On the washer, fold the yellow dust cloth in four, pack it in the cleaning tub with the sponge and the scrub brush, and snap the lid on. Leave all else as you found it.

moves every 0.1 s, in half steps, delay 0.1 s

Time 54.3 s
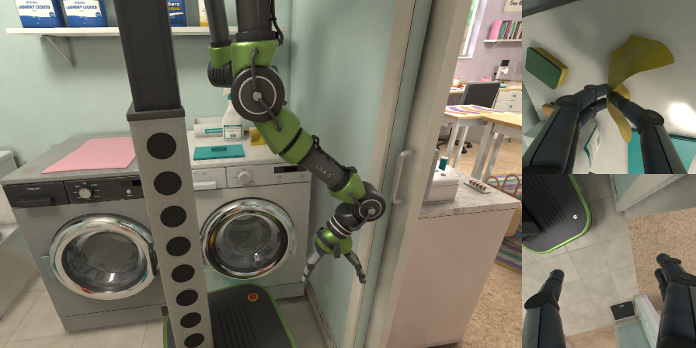C524 R546641390508600499600492498126t500425646i512574647m488574647e500523392 L510587584501596529496529404000t500507646i512493647m488493647e471522508

L501488504
hold
L500498500503500500500
hold
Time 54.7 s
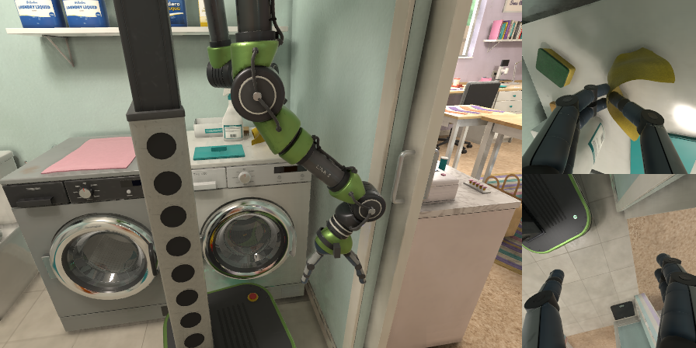C524 R546641390508600499600492498126t500425646i512574647m488574647e500523392 L511585585501595532497532405000t500507646i512493647m488493647e470522507

hold
hold
hold
hold
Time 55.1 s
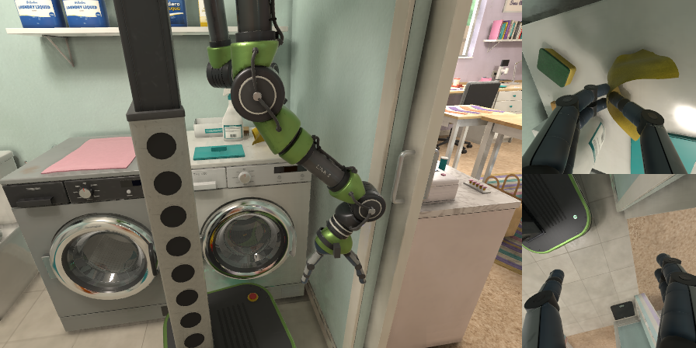C524 R546641390508600499600492498126t500425646i512574647m488574647e500523392 L511585585501595533496533406000t500507646i512493647m488493647e470522507

hold
hold
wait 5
L499502498500498500500
L500500497500494500500
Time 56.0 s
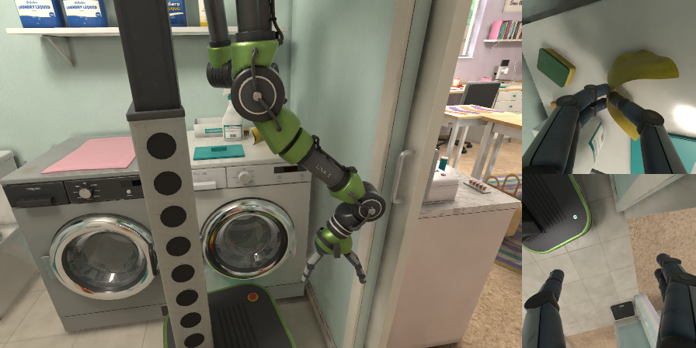C524 R546641390508600499600492498126t500425646i512574647m488574647e500523392 L511585585501595533497533406000t500507646i512493647m488493647e470522507

L505494493500488500500
L508490491500480500500
L511484488502474499500
L512482487502468499500
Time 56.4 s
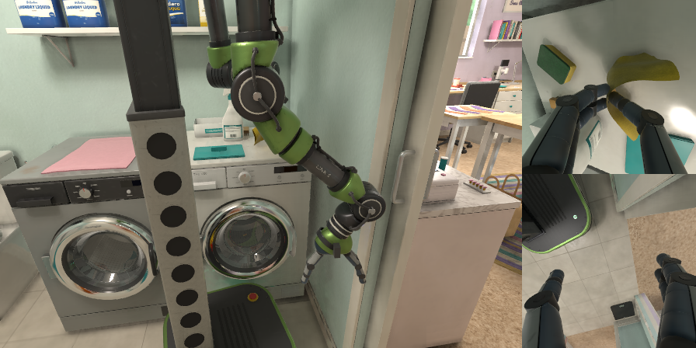C524 R546641390508600499600492498126t500425646i512574647m488574647e500523392 L512583584498594533505533406000t500507646i512493647m488493647e470522507

L514482485500466500500
L514484485500466500500
L514486485497466500500
L514488485496466498500
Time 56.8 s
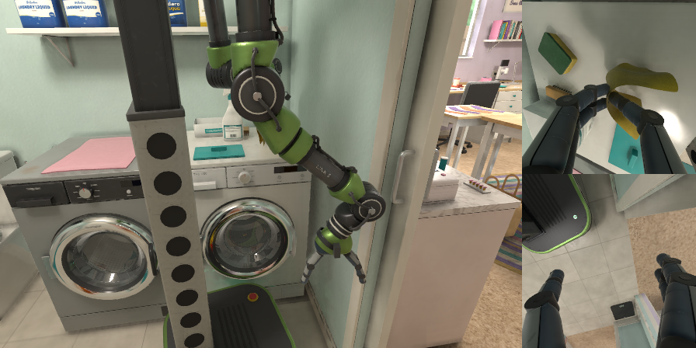C524 R546641390508600499600492498126t500425646i512574647m488574647e500523392 L514580582492594532522533408000t500507646i512493647m488493647e470522506

L514492485493466498500
L514494485492466497500
L512496487492466497500
L511498488492466494500
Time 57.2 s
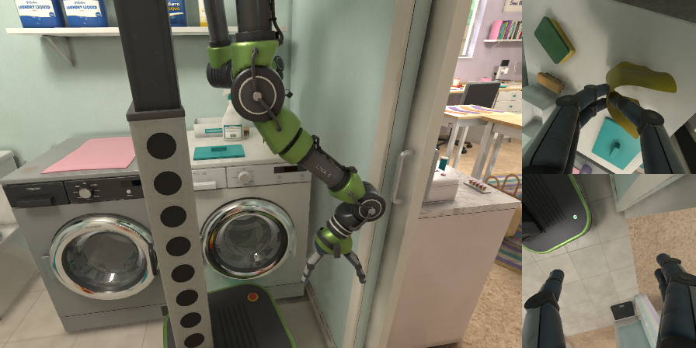C524 R546641390508600499600492498126t500425646i512574647m488574647e500523392 L516579579488596526539529413000t500507646i512493647m488493647e471522506

L512500489492466494500
L509500489491466492500
L509502489489466494500
L509502489491466492500
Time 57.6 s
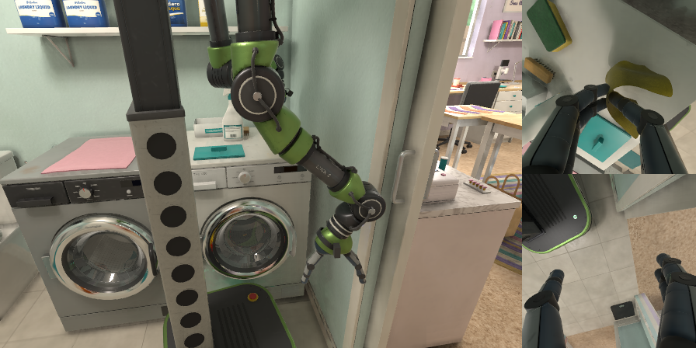C524 R546641390508600499600492498126t500425646i512574647m488574647e500523392 L517578578487597520555524420000t500507646i512493647m488493647e471522507

L509504489491466492500
L509504489491466492500
L509504489489466491500
L508504491491468489500
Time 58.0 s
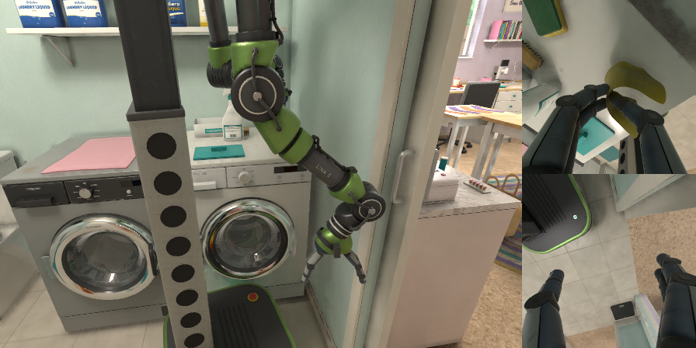C524 R546641390508600499600492498126t500425646i512574647m488574647e500523392 L519578576488599512570517430000t500507646i512493647m488493647e471522507

L508504491491468489500
L508504491492468488500
L508504491492468488500
L508504491491468487500
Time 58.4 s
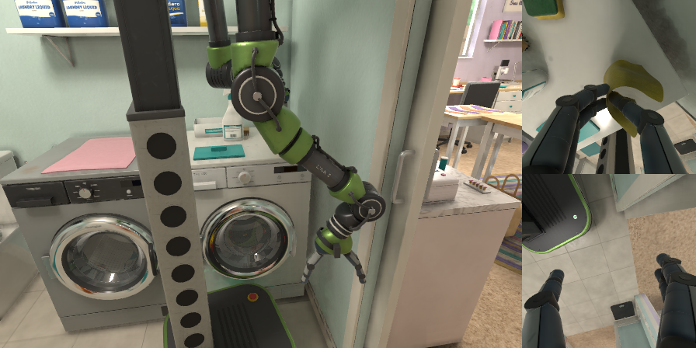C524 R546641390508600499600492498126t500425646i512574647m488574647e500523392 L521578574492600506581510443000t500507646i512493647m488493647e470522506

L506504492492468485500
L506506492492468485500
L505506493492468485500
L505506493494468484500
